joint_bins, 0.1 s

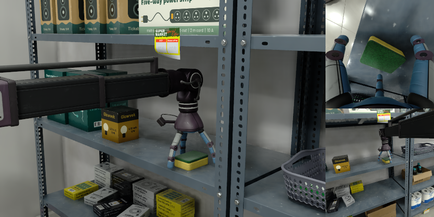R joints -42 195 195 -3 -90 -2, 671 551 25, 3 -3 -100, 71 70 0, 142, tips 0 -83 146, 71 41 147, -71 41 147. Torso joints 696. Camera 630 -589 417, -4 98 -20, 100 4 0

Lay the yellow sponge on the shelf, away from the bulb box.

128 128 128 128 128 128 255 128 128 128 128 128 128 128 128 128 128
